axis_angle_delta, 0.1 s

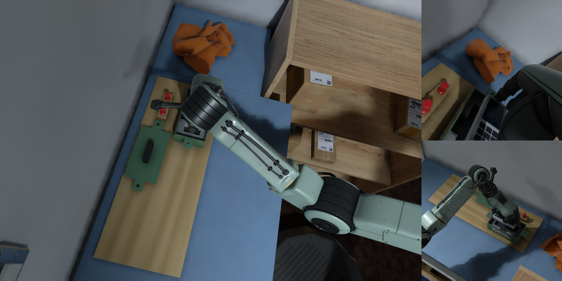R 780 138 968, 1 -1 -100, 59 -80 1, 72, tips 19 -5 149, 19 119 150, 8 54 75, -14 51 67. Camera 518 455 1684, 21 -36 -91, -65 -74 14

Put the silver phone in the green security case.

position: 0.3 -0.6 -0.5; rotation: 0.42 -0.71 -0.56 0.3; gripper: 5.7; thumb: 0.1 1.8 0.2; index: 0.0 -1.7 0.3; middle: 0.0 -0.1 0.1; ring: 0.0 -0.1 0.1
